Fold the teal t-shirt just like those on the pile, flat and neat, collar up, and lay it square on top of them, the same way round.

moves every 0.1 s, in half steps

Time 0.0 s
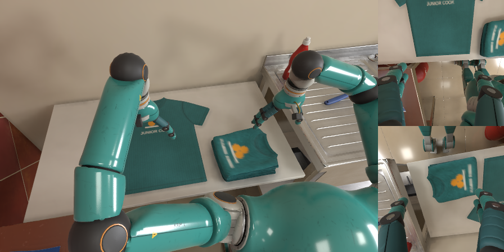C553 R575645362500600500400500494126t500425646i512574647m488574647e641620373 L470630338500600500600500506126t500575645i512426647m488426647e464595267

hold
B500501500
B500504499
B501508499
B502513498
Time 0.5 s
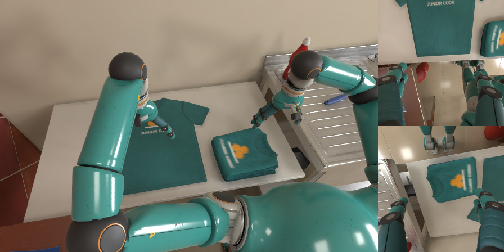C553 R573645362500600500400500495126t500425646i512574647m488574647e639620373 L468630338500600500600500505126t500575645i512426647m488426647e462595267

B502517498
B502520497
B502523497
B502527496
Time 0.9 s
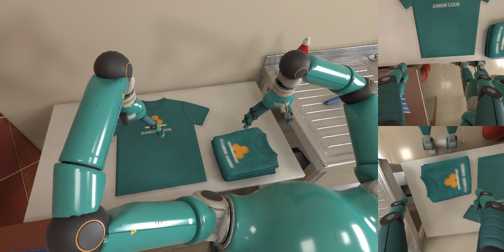C553 R565645363500600500400500495126t500425646i512574647m488574647e631620373 L460630339500600500600500505126t500575645i512426647m488426647e454595269

B503530496
B503532495
B504533495
B504535495
